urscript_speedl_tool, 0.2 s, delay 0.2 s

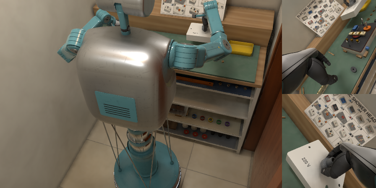R 288 1002 1400, 0 100 0, 15 0 99, 29, tips 15 23 124, 20 68 126, 4 66 125. L -219 1017 1401, 0 100 0, -63 0 -78, 25, tips 15 -19 124, 15 -74 125, 6 -44 74. Base. Camera 1984, -8 74 66, 99 10 0

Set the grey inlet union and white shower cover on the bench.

speedl(in_tool([-0.008, 0.004, 0.135, 0.01, 0.01, 0.00]), a=5) # right
rq_move(218) # right
set_thumb([0.000, 0.000, 0.000]) # right
set_index([0.000, 0.000, 0.000]) # right
set_middle([0.000, 0.000, 0.000]) # right
speedl(in_tool([0.000, 0.000, 0.000, 0.00, 0.00, 0.00]), a=5) # left
rq_move(190) # left
set_thumb([0.000, 0.000, 0.000]) # left
set_index([0.000, 0.000, 0.000]) # left
set_middle([0.000, 0.000, 0.000]) # left
set_base([0.000, 0.000, 0.00])
